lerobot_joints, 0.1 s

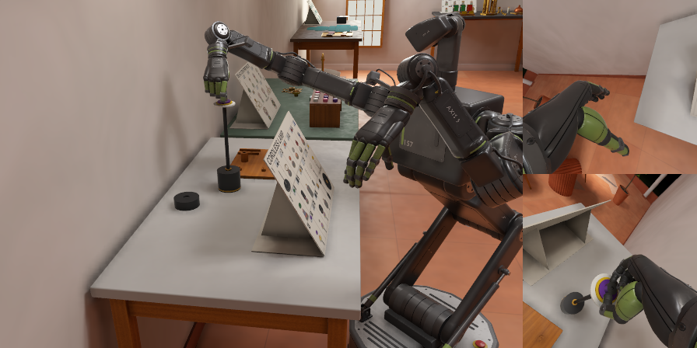R joints 119 57 -89 46 118 -101 -55, 498 -458 300, 0 1 -100, 57 82 1, 10, tips 17 29 106, 18 64 108, 7 44 74, -9 40 66, -21 39 60. L joints 87 30 -36 89 51 -115 33, 549 215 297, 0 0 -100, -100 0 0, 96, tips 15 12 123, 21 -106 124, 4 -106 125, -13 -107 122, -28 -104 102. Torso joints 284. Base. Camera 1267 873 708, -52 -76 -40, -82 57 -3
{"right_j1.pos": 119.2, "right_j2.pos": 57.3, "right_j3.pos": -88.9, "right_j4.pos": 46.0, "right_j5.pos": 118.0, "right_j6.pos": -101.4, "right_j7.pos": -55.5, "right_grip.pos": 11, "right_thumb_x.pos": 17.4, "right_thumb_y.pos": 28.6, "right_thumb_z.pos": 106.5, "right_index_x.pos": 17.5, "right_index_y.pos": 64.1, "right_index_z.pos": 108.0, "right_middle_x.pos": 6.6, "right_middle_y.pos": 43.9, "right_middle_z.pos": 74.0, "right_ring_x.pos": -9.5, "right_ring_y.pos": 40.2, "right_ring_z.pos": 65.5, "right_little_x.pos": -21.4, "right_little_y.pos": 39.2, "right_little_z.pos": 59.7, "left_j1.pos": 86.9, "left_j2.pos": 29.9, "left_j3.pos": -36.1, "left_j4.pos": 88.7, "left_j5.pos": 51.3, "left_j6.pos": -114.6, "left_j7.pos": 33.3, "left_grip.pos": 100, "left_thumb_x.pos": 15.0, "left_thumb_y.pos": 12.0, "left_thumb_z.pos": 123.1, "left_index_x.pos": 21.1, "left_index_y.pos": -105.6, "left_index_z.pos": 124.2, "left_middle_x.pos": 4.0, "left_middle_y.pos": -106.2, "left_middle_z.pos": 125.3, "left_ring_x.pos": -12.6, "left_ring_y.pos": -106.9, "left_ring_z.pos": 121.5, "left_little_x.pos": -28.1, "left_little_y.pos": -104.4, "left_little_z.pos": 102.2, "t1.pos": 283.6, "forward.pos": 0.0, "left.pos": 0.0, "turn_left.pos": 0.0}

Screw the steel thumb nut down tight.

{"right_j1.pos": 119.3, "right_j2.pos": 57.4, "right_j3.pos": -88.9, "right_j4.pos": 46.0, "right_j5.pos": 117.9, "right_j6.pos": -101.4, "right_j7.pos": -55.4, "right_grip.pos": 0, "right_thumb_x.pos": 18.4, "right_thumb_y.pos": 37.6, "right_thumb_z.pos": 102.5, "right_index_x.pos": 19.5, "right_index_y.pos": 53.1, "right_index_z.pos": 103.0, "right_middle_x.pos": 6.6, "right_middle_y.pos": 43.9, "right_middle_z.pos": 72.0, "right_ring_x.pos": -9.5, "right_ring_y.pos": 40.2, "right_ring_z.pos": 63.5, "right_little_x.pos": -21.4, "right_little_y.pos": 39.1, "right_little_z.pos": 57.6, "left_j1.pos": 86.9, "left_j2.pos": 29.9, "left_j3.pos": -36.1, "left_j4.pos": 88.7, "left_j5.pos": 51.3, "left_j6.pos": -114.6, "left_j7.pos": 33.3, "left_grip.pos": 100, "left_thumb_x.pos": 15.0, "left_thumb_y.pos": 12.0, "left_thumb_z.pos": 123.1, "left_index_x.pos": 21.1, "left_index_y.pos": -105.6, "left_index_z.pos": 124.2, "left_middle_x.pos": 3.9, "left_middle_y.pos": -106.2, "left_middle_z.pos": 125.3, "left_ring_x.pos": -12.6, "left_ring_y.pos": -106.9, "left_ring_z.pos": 121.5, "left_little_x.pos": -28.1, "left_little_y.pos": -104.4, "left_little_z.pos": 102.2, "t1.pos": 283.6, "forward.pos": -0.1, "left.pos": -0.1, "turn_left.pos": 0.0}
